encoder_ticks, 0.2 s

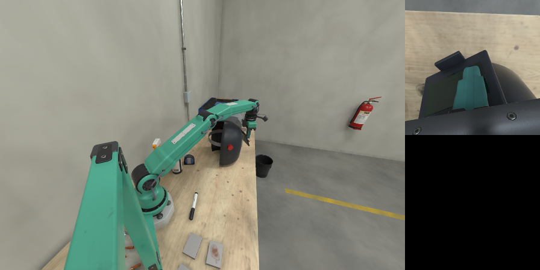R joints -10 56 36 84 -140, 643 116 181, 6 1 -100, -50 -87 -4, 0. Camera 22 -439 614, 40 78 -48, 89 -46 0
1932,2687,2459,3003,456,0

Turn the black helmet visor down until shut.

1929,2695,2450,3017,460,0
